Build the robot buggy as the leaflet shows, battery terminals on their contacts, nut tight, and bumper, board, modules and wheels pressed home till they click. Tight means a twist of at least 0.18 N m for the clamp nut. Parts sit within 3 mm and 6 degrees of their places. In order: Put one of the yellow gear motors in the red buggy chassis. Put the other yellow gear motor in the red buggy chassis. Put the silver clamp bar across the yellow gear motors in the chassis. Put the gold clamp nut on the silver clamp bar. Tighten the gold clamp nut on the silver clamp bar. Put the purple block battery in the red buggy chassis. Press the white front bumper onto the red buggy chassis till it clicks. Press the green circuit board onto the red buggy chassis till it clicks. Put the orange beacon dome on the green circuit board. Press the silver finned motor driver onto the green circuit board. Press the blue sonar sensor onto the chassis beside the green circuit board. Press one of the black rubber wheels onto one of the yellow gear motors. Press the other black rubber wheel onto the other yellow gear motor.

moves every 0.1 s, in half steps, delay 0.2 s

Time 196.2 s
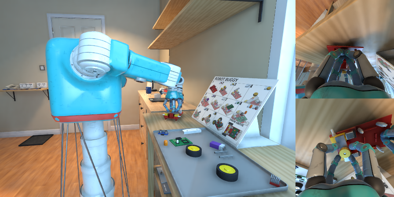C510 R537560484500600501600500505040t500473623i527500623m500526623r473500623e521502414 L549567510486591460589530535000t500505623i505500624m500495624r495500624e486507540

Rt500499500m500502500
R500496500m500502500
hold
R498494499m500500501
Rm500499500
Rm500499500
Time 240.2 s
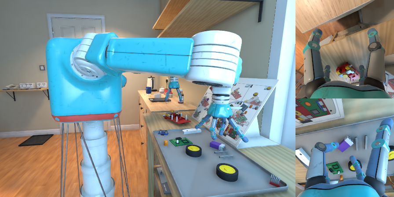C510 R568560388500600500427500432042t500472623i593500611m500528623r410500614e532494326 L547548527500600500585500553126t500573623i572500623m500427623r428500623e479491552

R500512500
R500514500
R498516499500502500500
R496516500
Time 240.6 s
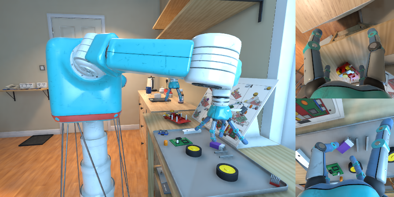C510 R568563388500600500427500432042t500472623i593500611m500528623r410500614e532496326 L547548527500600500585500553126t500573623i572500623m500427623r428500623e479491552

R497516501
R498514499e501502503
R499512497
R501506498
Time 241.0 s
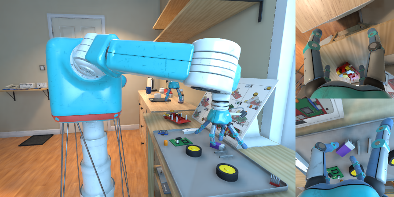C510 R568567388500600500426500433042t500472623i593500611m500528623r410500614e532498327 L547548527500600500585500553126t500573623i572500623m500427623r428500623e479491552

R498504499
R498500499
hold
hold
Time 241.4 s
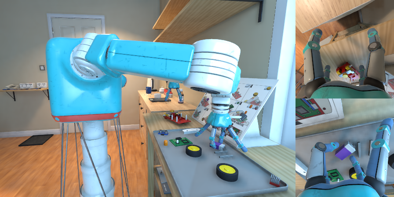C510 R568569388500600500426500433042t500472623i593500611m500528623r410500614e532498327 L547548527500600500585500553126t500573623i572500623m500427623r428500623e479491552

Rt500504500i503500497m500497500r494500495
Rt500505500m500496500
Rr494500495
Rt500505500m500496500
Rt500505500m500496500
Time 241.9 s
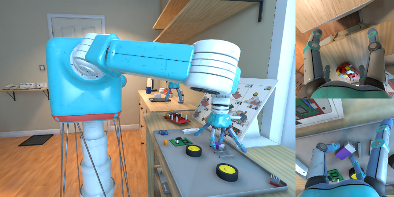C510 R568569388500600500426500433035t500476623i593500612m500525623r406500610e532498327 L547548527500600500585500553126t500573623i572500623m500427623r428500623e479491552

Rt500505500m500496500
Rt500505500m500496500
Rt500505500m500496500
Rt500505500m500496500
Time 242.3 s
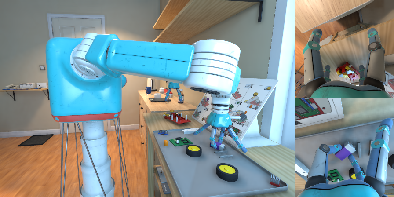C510 R568569388500600500426500433026t500482623i593500612m500521623r404500609e532498327 L547548527500600500585500553126t500573623i572500623m500427623r428500623e479491552

Rt500505497m500493497
Rt500514491i501500499m500478488r502500502
Rt500523484i499500501m500467476r505500504
Rt500525483i496500503m500465474r507500506
Ri496500503
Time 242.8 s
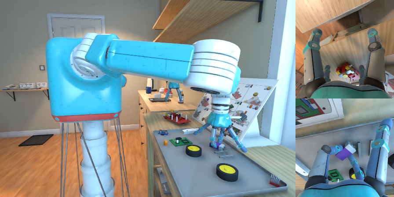C510 R568569388500600500426500433021t500485622i592500612m500519622r404500609e532498327 L547548527500600500585500553126t500573623i572500623m500427623r428500623e479491552

Ri495500503r505500504
Ri495500503r505500504
Ri495500503r505500503
Ri494500503
